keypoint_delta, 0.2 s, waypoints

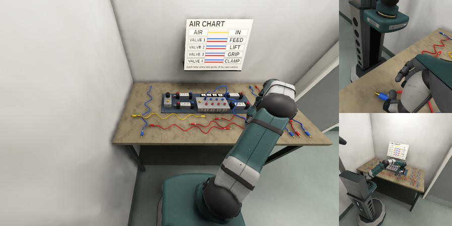R 510 564 404, 23 91 -34, -94 11 -33, 12, tips 18 28 106, 18 66 108, 6 44 74. Base. Head 0 49. Camera 1473, 0 75 66, 100 0 0

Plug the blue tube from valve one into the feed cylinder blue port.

R509522501486505502496501503t500500500i500500500m500500501 B500500500 E500500
